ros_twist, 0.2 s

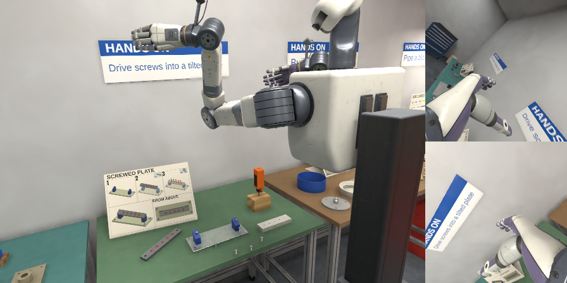R 484 -79 696, 47 87 -13, 83 -49 -26, 96, tips 15 -12 123, 21 106 124, 4 106 125, -13 107 122, -28 104 102. L 419 443 841, 99 16 -1, 16 -99 -6, 96, tips 15 12 123, 21 -106 124, 4 -106 125, -13 -107 122, -28 -104 102. Base. Camera -454 643 701, 88 -40 -26, -43 -90 -5

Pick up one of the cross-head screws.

right_twist: {linear: {x: 0.000, y: 0.000, z: 0.000}, angular: {x: 0.00, y: 0.00, z: 0.00}}
right_gripper: {position: 0.096}
right_thumb: {thumb_x: 0.000, thumb_y: 0.000, thumb_z: 0.000}
right_index: {index_x: 0.000, index_y: 0.000, index_z: 0.000}
right_middle: {middle_x: 0.000, middle_y: 0.000, middle_z: 0.000}
right_ring: {ring_x: 0.000, ring_y: 0.000, ring_z: 0.000}
right_little: {little_x: 0.000, little_y: 0.000, little_z: 0.000}
left_twist: {linear: {x: 0.000, y: 0.000, z: 0.000}, angular: {x: 0.00, y: 0.00, z: 0.00}}
left_gripper: {position: 0.096}
left_thumb: {thumb_x: 0.000, thumb_y: 0.000, thumb_z: 0.000}
left_index: {index_x: 0.000, index_y: 0.000, index_z: 0.000}
left_middle: {middle_x: 0.000, middle_y: 0.000, middle_z: 0.000}
left_ring: {ring_x: 0.000, ring_y: 0.000, ring_z: 0.000}
left_little: {little_x: 0.000, little_y: 0.000, little_z: 0.000}
cmd_vel: {linear: {x: -0.001, y: 0.266}, angular: {z: 0.00}}
